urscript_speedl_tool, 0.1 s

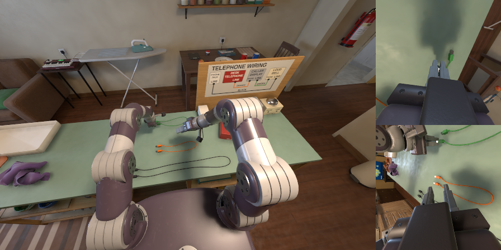R -45 601 461, -72 67 16, 65 58 50, 27. L -247 716 610, -4 93 38, -10 -38 92, 7. Base. Camera 775, 0 77 64, 100 0 0

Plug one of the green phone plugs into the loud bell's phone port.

speedl(in_tool([-0.003, 0.000, -0.005, 0.00, 0.00, 0.00]), a=5) # right
rq_move(182) # right
speedl(in_tool([-0.122, -0.047, -0.117, -0.46, -0.37, 0.69]), a=5) # left
rq_move(255) # left
set_base([0.000, 0.000, 0.00])
